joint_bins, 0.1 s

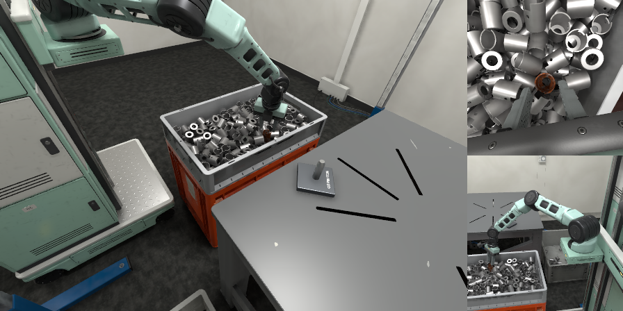R joints 63 84 42 74 -52 38 -44, 710 -455 540, 17 15 -97, 54 -84 -4, 41. Torso joints 552. Camera 175 -966 1078, 42 58 -69, 82 -57 2

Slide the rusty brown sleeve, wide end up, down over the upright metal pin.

126 132 127 124 128 127 127 95 128
